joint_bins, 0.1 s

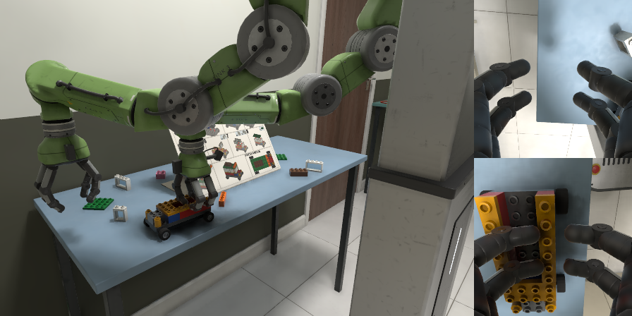R joints -55 5 36 50 37 -112 -86, 345 178 52, -1 0 -100, -100 5 1, 21, tips 18 -19 129, 18 18 130, -18 18 129, -18 -17 130. L joints 30 0 44 58 135 127 -163, 468 425 112, 0 0 -100, 5 -100 0, 45, tips 19 31 147, 18 -30 147, -18 -31 147, -18 30 147. Torso joints 767. Base. Camera -237 587 413, 69 -66 -31, -69 -72 0

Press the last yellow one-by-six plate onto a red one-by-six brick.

128 126 131 129 130 125 129 40 128 128 128 128 128 128 128 128 128 128 128 128 128 128 128 128 128 128 128 92 128 128 128 128 128 128 128 128 128 128 128 128 128 128 128 128
